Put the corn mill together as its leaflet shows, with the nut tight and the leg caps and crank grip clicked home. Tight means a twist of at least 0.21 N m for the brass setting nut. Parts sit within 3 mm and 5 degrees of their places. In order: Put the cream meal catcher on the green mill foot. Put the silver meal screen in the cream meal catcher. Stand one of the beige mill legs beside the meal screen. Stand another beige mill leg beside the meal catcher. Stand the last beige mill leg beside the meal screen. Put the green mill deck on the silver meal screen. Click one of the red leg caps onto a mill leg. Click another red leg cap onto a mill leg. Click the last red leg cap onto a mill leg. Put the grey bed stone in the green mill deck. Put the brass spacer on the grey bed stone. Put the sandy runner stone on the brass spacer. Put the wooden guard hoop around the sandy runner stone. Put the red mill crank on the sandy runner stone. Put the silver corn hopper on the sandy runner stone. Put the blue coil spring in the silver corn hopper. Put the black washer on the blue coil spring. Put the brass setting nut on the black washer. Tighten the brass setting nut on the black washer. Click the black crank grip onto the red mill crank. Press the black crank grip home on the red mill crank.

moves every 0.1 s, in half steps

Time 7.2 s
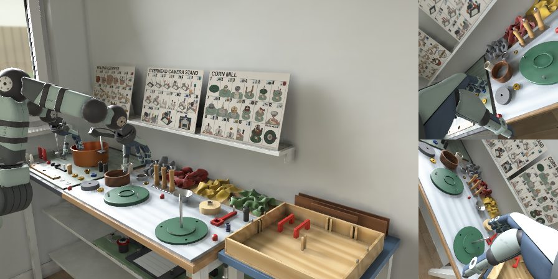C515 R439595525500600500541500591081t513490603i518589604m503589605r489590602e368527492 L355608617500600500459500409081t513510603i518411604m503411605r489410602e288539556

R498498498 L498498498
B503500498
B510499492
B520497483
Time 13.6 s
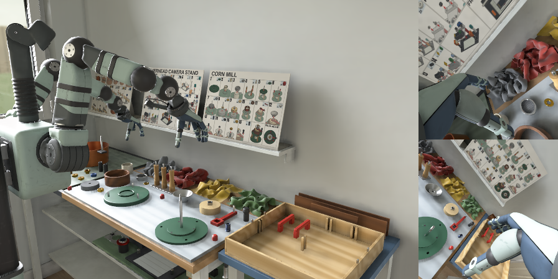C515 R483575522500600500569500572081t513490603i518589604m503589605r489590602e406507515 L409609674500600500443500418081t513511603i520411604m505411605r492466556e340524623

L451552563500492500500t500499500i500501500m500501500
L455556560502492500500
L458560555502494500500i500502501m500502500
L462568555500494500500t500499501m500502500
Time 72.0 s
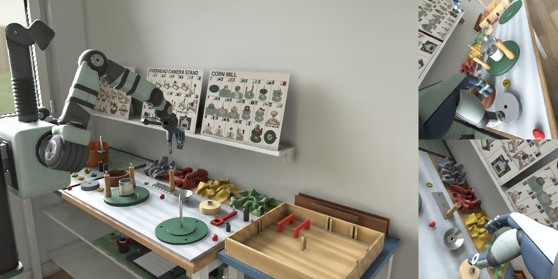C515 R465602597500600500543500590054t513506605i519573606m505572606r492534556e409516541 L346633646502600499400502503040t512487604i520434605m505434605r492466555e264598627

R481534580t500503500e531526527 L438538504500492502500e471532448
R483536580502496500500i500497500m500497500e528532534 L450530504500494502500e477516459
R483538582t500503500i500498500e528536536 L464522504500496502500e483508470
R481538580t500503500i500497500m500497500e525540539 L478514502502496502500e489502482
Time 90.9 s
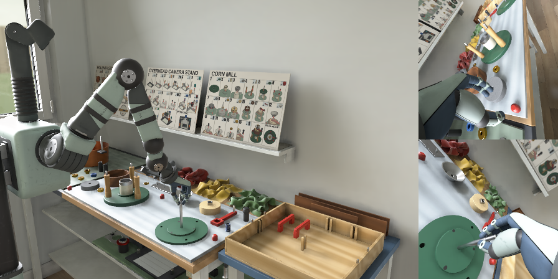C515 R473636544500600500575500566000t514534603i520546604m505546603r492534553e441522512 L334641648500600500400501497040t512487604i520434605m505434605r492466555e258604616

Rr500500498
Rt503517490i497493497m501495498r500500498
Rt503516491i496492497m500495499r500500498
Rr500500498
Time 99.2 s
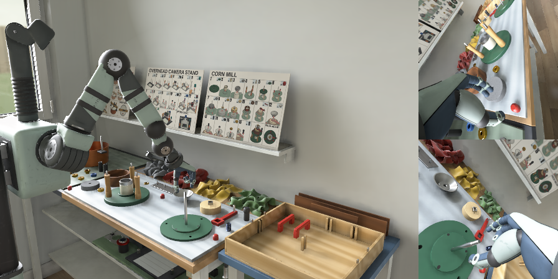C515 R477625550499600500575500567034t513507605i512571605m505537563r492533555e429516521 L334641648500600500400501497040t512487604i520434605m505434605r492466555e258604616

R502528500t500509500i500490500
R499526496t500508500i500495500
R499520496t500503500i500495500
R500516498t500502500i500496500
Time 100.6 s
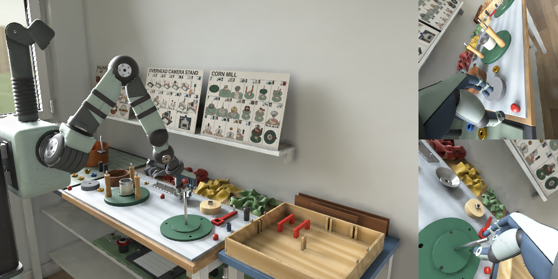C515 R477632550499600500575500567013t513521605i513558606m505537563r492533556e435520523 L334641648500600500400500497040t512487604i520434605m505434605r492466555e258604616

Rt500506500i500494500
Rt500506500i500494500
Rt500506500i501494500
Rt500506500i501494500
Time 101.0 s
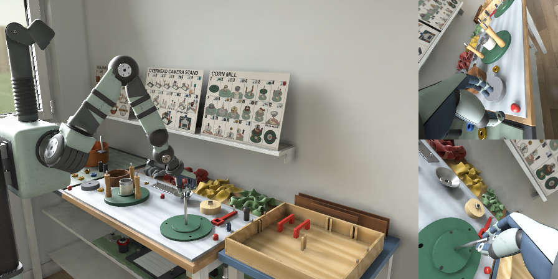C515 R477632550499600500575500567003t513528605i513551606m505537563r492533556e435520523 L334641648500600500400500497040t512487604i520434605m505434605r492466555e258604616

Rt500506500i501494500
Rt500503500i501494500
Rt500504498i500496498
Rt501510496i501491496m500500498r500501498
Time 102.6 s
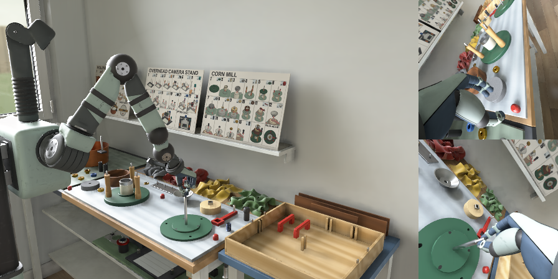C515 R477630550499600500575500567000t512533604i514546606m505537553r492535548e434519522 L334641647500600500400500497040t512487604i520434605m505434605r492466555e258604616

R498488500t503518493i503483492r500501499
Rt503516493i502483492
R496498501500500500500r500501499
hold
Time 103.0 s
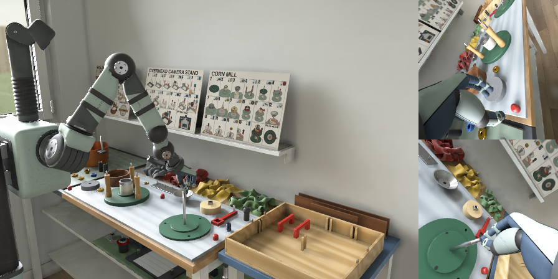C515 R478629550500600500575500567000t509540602i514542604m505538553r492536547e433518522 L334641648500600500400500497040t512487604i520434605m505434605r492466555e258604616

Rt505511495
hold
R500498498
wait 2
R497500496
hold
R497498496
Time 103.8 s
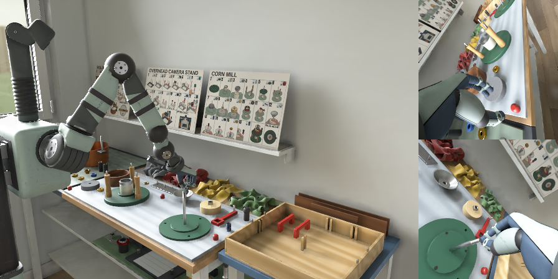C515 R478629550500600500575500567000t509541602i514541604m505538553r492536547e433518522 L334641648500600500400500497040t512487604i520434605m505434605r492466555e258604616

R497492496
R497486496
R497480496
R499478496t505510496
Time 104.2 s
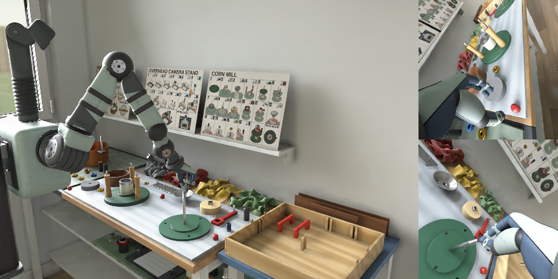C515 R477626550499600500575500567000t509540602i515540604m505538553r492536547e431517521 L334641648500600500400500497040t512487604i520434605m505434605r492466555e258604616

R501480496t505509497i502490495
R503486495t505510496i502489495
Rt506511495i502489494
R502498498i502488494
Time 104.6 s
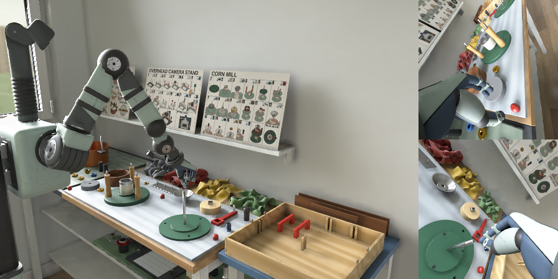C515 R478624550500600500575500567000t509541602i515539603m505538553r492536547e429515520 L334641648500600500400500497040t512487604i520434605m505434605r492466555e258604616

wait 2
Ri501490495
Rt505501500i500501500m500498505
Rt502484505i499521505m499500525r500500502
Rt501467505i501539504m499520545r500499504
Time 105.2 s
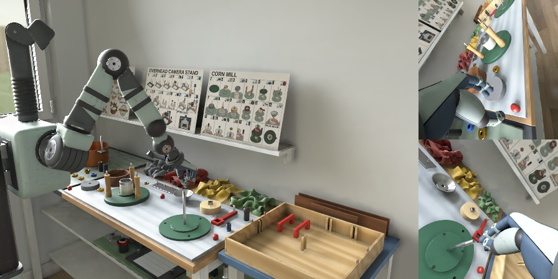C515 R478623550500600500575500567000t509540602i516542604m505535560r492536547e429515520 L334641648500600500400500497040t512487604i520434605m505434605r492466555e258604616

Rt501458503i502540502m500550546r500499504
Rt503462499i505532497m501553529r500499505
Rt503475497i504517496m501537508r500499505
Rt502486497
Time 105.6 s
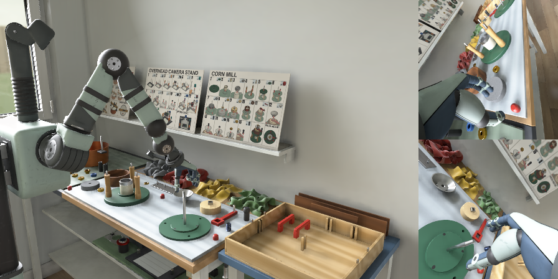C515 R478623550500600500575500567077t512495605i519585606m505586606r492534553e429515520 L334641648500600500400500497040t512487604i520434605m505434605r492466555e258604616

hold
Rr500500501
R500500498502500500500t500499500
R500500498505502503500
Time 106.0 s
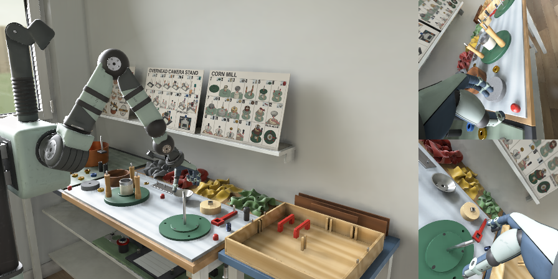C515 R478624550500600501575500567081t512489603i520585606m505589605r492534555e429515520 L334641648500600500400500497040t512487604i520434605m505434605r492466555e258604616

R499500496509504507500t500502500i500502499m500498500
R499500496514506510500
R499502496518506511500t500503501i501500500m500497500
R499502494523508515500t500504502i500501500
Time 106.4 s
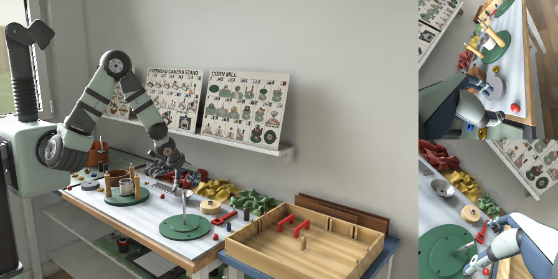C515 R477624550494599509577499564081t513491603i520584606m505587605r492534555e432516515 L334641648501600500400501497040t512487604i520434605m505434605r492466555e258604616

R499502494527510518500t500500501i500503499
R499502496530510519500t500502500i500500499m500497500
R499504496530512519500t500503501i500501500
R499504496527512518500t500499500i500503499m500499500
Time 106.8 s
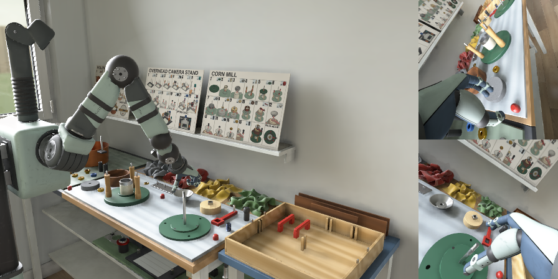C515 R477624550482594530582497557077t513494604i520582606m505584605r492534555e439520503 L334641647501600500400501497040t512487604i520434605m505434605r492466555e258604616

R497504496527510518500t500501500i500501499m500497500e530528461
R497504496527510518500t500503499i500499499m500495500e531532467
R499504496528510520500t500504500i500496499m500494500e531534469
R499504496530510519500t500505500i501495499m500495501e528538463
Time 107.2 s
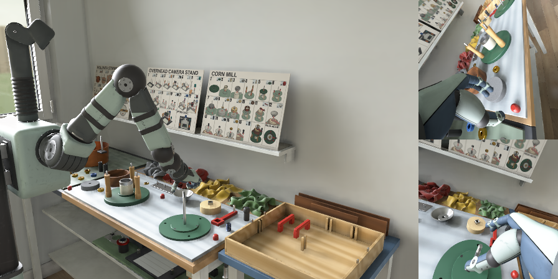C515 R476625550473583549586498550070t513497604i519580607m505580605r492534555e445526495 L334641648500600500400501497040t512487604i520434605m505434605r492466555e258604616

R497506494529510518500t500505500i501495498m500496500e527542457
R497508494529512518500i500505499e528548449
R497510496529512516500t499500500i500505500m501500500
R497516496531510513500t500502500i500499500m500499500
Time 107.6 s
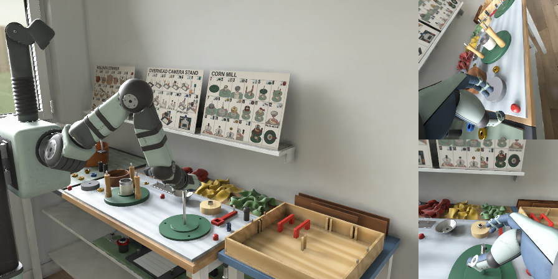C515 R476626551469567567590499543065t513502604i520581606m505576605r492534555e451536485 L334641647500600500400501497040t512487604i520434605m505434605r492466555e258603616

R497520496533510513500t500507500i500493500m500497500
R500520498533510513500t501515500i500490500m500493499r500500497
R497520496531512513500t500500499i500501500m500500501r500499500
R497520496530512511500t500497500i500499500m500501500r500500501
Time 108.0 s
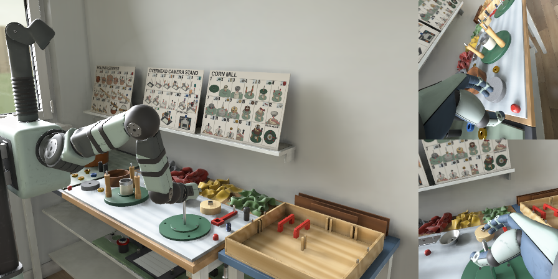C515 R476630551469547582593499536049t513511605i520573606m505572605r492534554e455552474 L334641647500600500400500497040t512487604i520434605m505434605r492466555e258604616

R495522497530510511500i500501500
R497522496530510511500
R499524496524508508500t500503500m500497500
R499526496513504504500t500505500i500496500m500495500
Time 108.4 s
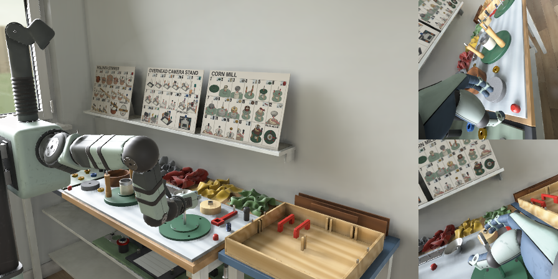C515 R476634551472527592596500529057t513505605i520574606m505574605r492534556e455570464 L334641647500600500400500497040t512487604i520434605m505434605r492466555e258603616

R500526498504502501500
R498522500t500505500m500495500
R500516500t500504500i500496500m500495500
R500508498i500496500
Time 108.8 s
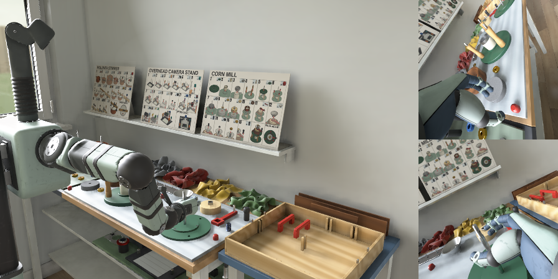C515 R476639551473525593596500528045t513511605i520570606m505568605r492534556e452578460 L334641647500600500400500497040t512487604i520434605m505434605r492466555e258603616

Rt500502500i500496500m500498500
Rt500504500i500499500m500498500r500500499
Rt500499500i500499500m500500501
Rt499500500m500501500
Rt500499500i500499500m500501500
Rr500500501
hold
R496498501
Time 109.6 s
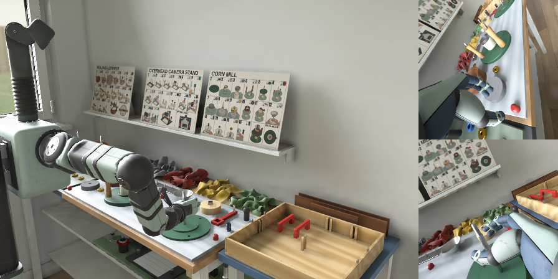C515 R476639550473525593596500528041t513513605i520566606m505566605r492534556e452578460 L334641647500600500400500497040t512487604i520434605m505434605r492466555e258603616

hold
hold
hold
R498500498t500501500i500499500
R498504498t500505499i500497499m500497499r500500499
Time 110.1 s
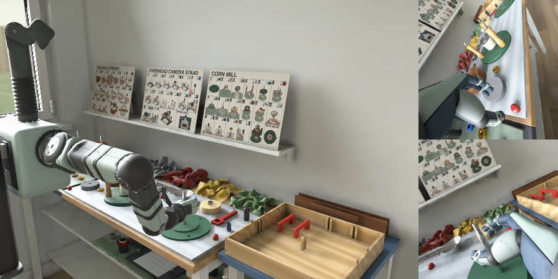C515 R476639551473525593596500528041t513513605i520566606m505566605r492534556e452578460 L334641647500600500400500497040t512487604i520434605m505434605r492466555e258603616

R497508496t500501500i500498500m500499500
R497510496t500504500i500496500m500495500
R500508498t500503500i500498500m500499500
R500506498t500510498i500495499m500496499r500500498
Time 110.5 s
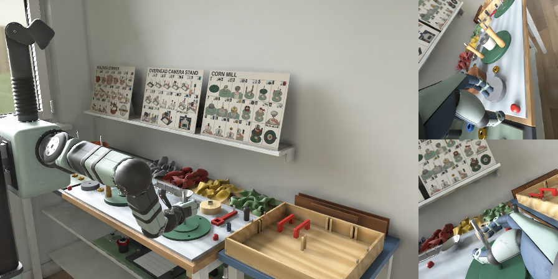C515 R476641550473525593596500528033t513517604i520562605m505562605r492534555e451581458 L334641647500600500400500497040t512487604i520434605m505434605r492466555e258603616

Rt500501500i500498500m500498500r500500501
Rt500504500i500497500m500497500r500500501
Rt500497501i500501501m500500501
Ri500501500
Rt500500501i500499500m500499500
Rt500504500i500494500m500495500
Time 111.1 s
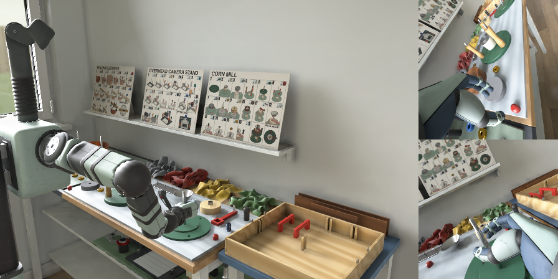C515 R476642550473525593596500528029t513519605i520560605m505561605r492534555e450581458 L334641647500600500400500497040t512487604i520434605m505434605r492466555e258603616

Rt500505500i500495500
Rt500506500i500495500m500495500
Ri500494500m500495500
Rt500504500m500495500
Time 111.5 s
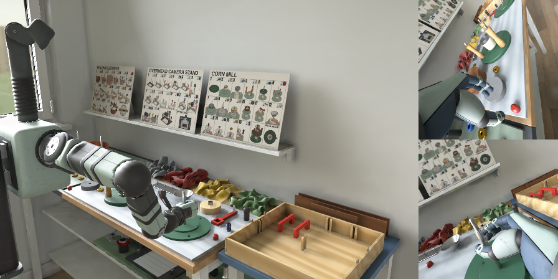C515 R476642550473525593596500528016t513525605i520554606m505554605r492534555e450581458 L334641647500600500400500497040t512487604i520434605m505434605r492466555e258603616

Rt500505500i500494500m500495500
Rt500505500i500494500m500495500
Rt500505500i500494500m500495500
Rt500505500i500494500m500499500
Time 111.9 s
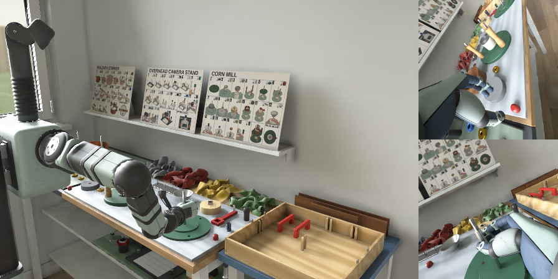C515 R476642550473526593596500528006t513530605i520548606m505549606r492534555e450581458 L334641647500600500400500497040t512487604i520434605m505434605r492466555e258603616

Rt500505499i499496499m500497499
Rt501514494i498492496m500493496r500500498
Rt502523489i497488494m499489494
Rt503525487i497487493m499488493r500500497
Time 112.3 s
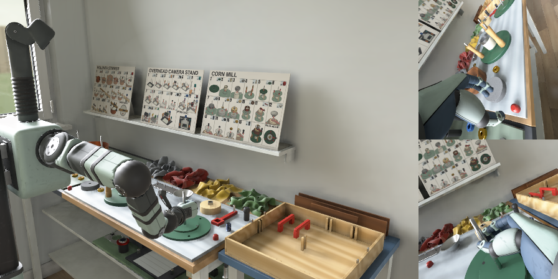C515 R476642551473526593596500529002t513532604i520545605m505548605r492534554e450582458 L334641648500600500400500497040t512487604i520434605m505434605r492466555e258603616

Rt503523489i497487494m499488494
R501498494500500500500i497488495r500500498
R503498493t502518492r500500498
R503494493m500493497r500500498
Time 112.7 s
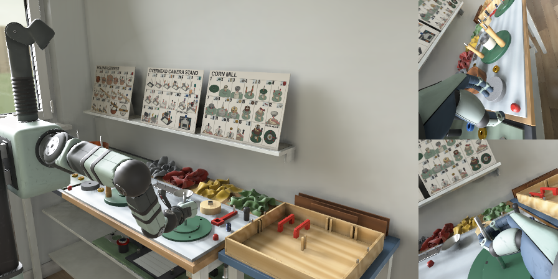C515 R475642551472526593596500529000t513538602i521543604m505543603r492534552e451581458 L334641648500600500400501497040t512487604i520434605m505434605r492466555e258604616

R501490494i496489495r500500498
R501488496m499493496r500500498
R501486496t502518490m499493496r500500498
R501484496r500501498
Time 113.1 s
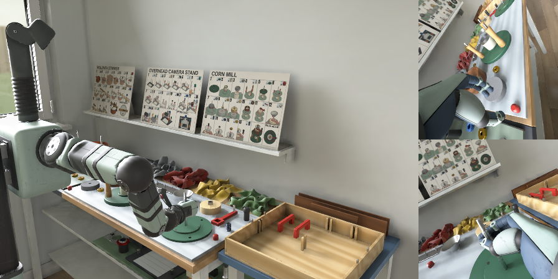C515 R476640550472526593596500529000t513539602i520542604m505542603r492534549e452579459 L334641648500600500400500497040t512487604i520434605m505434605r492466555e258604616

R500486498t503518491
R500490498r500501499
Rr500501499
hold
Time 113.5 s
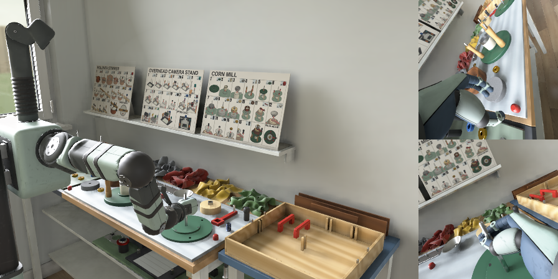C515 R476639550472526593596500529000t513539602i520543605m506542603r492536547e453577461 L334641647500600500400500497040t512487604i520434605m505434605r492466555e258604616

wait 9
Rt501509496i498494498m499497499
Rt500501500i500499500m500499500
Rt500499500i500501500m500501500
hold
Rt500500499i500501499m500501499
Rt499498500i500502500m500503500r500499501
Rt499492501i500506500m500507501r500499504
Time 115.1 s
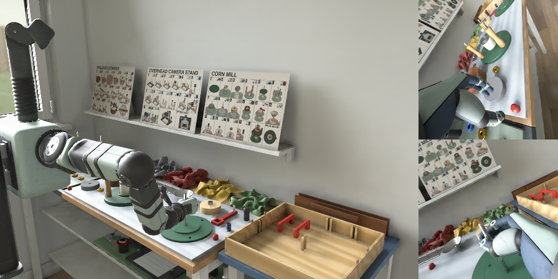C515 R476638550473526593596500528000t514536603i520546605m506545603r492535548e453576461 L334641647500600500400500497040t512487604i520434605m505434605r492466555e258603616

Rt499487502i501509501m500511502r500498505
Rt499485501i500512500m500513502r500498505
Rt500485501i500513500m499513501r500499504
Rt500486501i499513500m499513501r500500503
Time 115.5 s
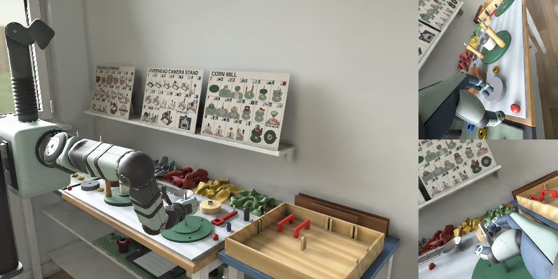C515 R476638550472526593596500529027t513520604i520560605m506559605r492533554e453576461 L334641647500600500400500497040t512487604i520434605m505434605r492466555e258603616

Rt500487500i499512500m499512500
Rt500490500i500509500m500509500
Ri500505500r500500501
hold
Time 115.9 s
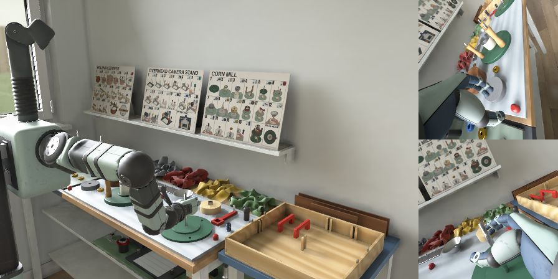C515 R476638550472526593596500529049t513508605i520570605m505570605r492534555e453576461 L334641647500600500400500497040t512487604i520434605m505434605r492466555e258603616

Rt500499500
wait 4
R501500492504500501500
R503502483511500502500
R504504473517500505500
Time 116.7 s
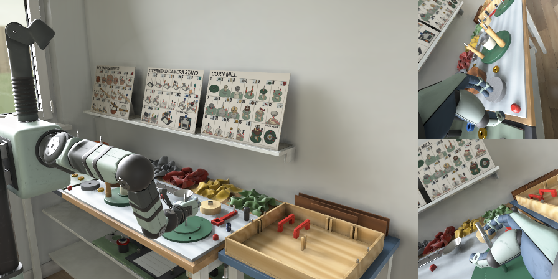C515 R476639548472521594596500529050t512508604i520570605m505570605r492534555e452578460 L334641648500600500400500497040t512487604i520434605m505434605r492466555e258603616

R504504465521500507500
R504504461521500507500
R506506463521500507500
R503506469519500505500
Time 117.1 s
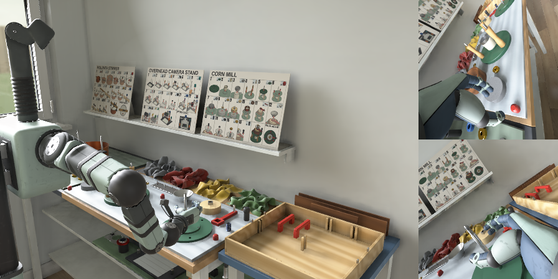C515 R478639541471505596596500529050t513508604i520570605m505570605r492534555e448586455 L334641647500600500400500497040t512487604i520434605m505434605r492466555e258603616

R502502477515500504500
R500500488
hold
hold
R498498498
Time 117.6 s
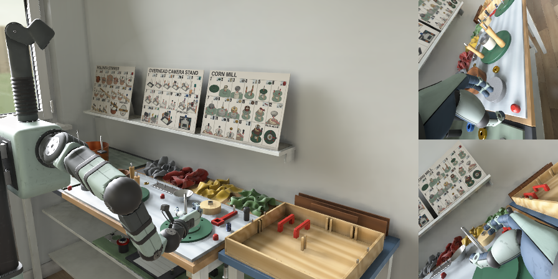C515 R478640539471501596596500529050t513508604i520570605m505570605r492534555e445591453 L334641647500600500400500497040t512487604i520434605m505434605r492466555e258603616

R498498498
Ri500501500
Rt513505501i500509499m500504501r500500501
Rt536525495i501520496m500515502r500499513
